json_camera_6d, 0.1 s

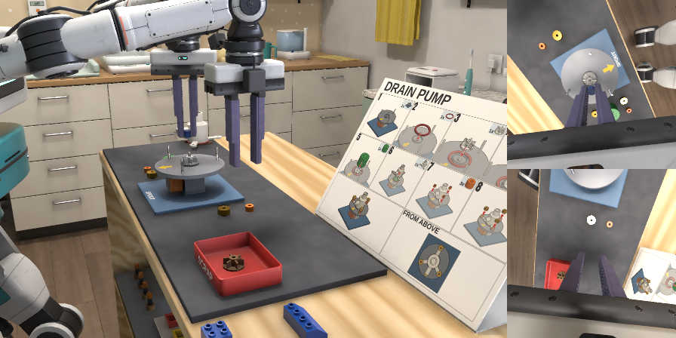R -14 -20 901, 0 95 32, 89 -15 44, 30. L -139 -81 1072, 0 95 32, -100 1 -4, 14. Camera 416, 0 -95 -32
{"right": {"position": [-0.014, -0.020, 0.901], "rotation": [-0.464, -0.284, 0.839, 0.886, -0.151, 0.438], "gripper": 0.030}, "left": {"position": [-0.139, -0.081, 1.072], "rotation": [0.045, 0.322, -0.946, -0.999, 0.014, -0.042], "gripper": 0.014}}

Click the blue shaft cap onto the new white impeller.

{"right": {"position": [-0.014, -0.020, 0.901], "rotation": [-0.464, -0.283, 0.840, 0.886, -0.151, 0.438], "gripper": 0.030}, "left": {"position": [-0.136, -0.064, 1.069], "rotation": [0.043, 0.319, -0.947, -0.999, 0.018, -0.039], "gripper": 0.000}}
